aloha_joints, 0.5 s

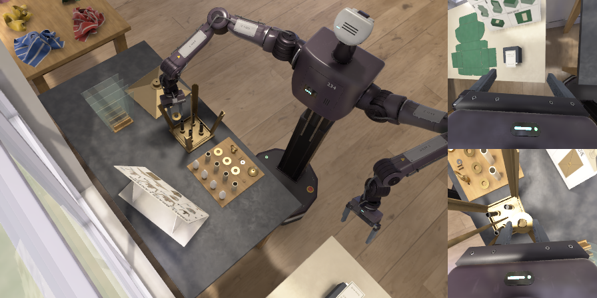R joints 97 78 -125 74 -56 25 -152, 445 -521 218, 13 27 -95, 89 -46 -1, 43. L joints -3 119 -6 126 -54 -8 110, 450 423 398, 41 22 -88, -27 -90 -35, 110. Torso joints 945. Base. Camera 1126 221 1725, -40 -26 -88, -64 77 7
[-0.045, 2.084, -0.106, 2.195, -0.949, -0.131, 1.920, 1.00, 1.700, 1.359, -2.178, 1.292, -0.978, 0.428, -2.660, 0.39, 0.945, 0.000, 0.000, 0.000]

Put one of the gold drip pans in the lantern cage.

[-0.054, 2.085, -0.099, 2.191, -0.949, -0.131, 1.921, 1.00, 1.474, 1.420, -2.195, 1.350, -0.657, 0.359, -2.411, 0.30, 0.945, 0.000, 0.000, 0.000]
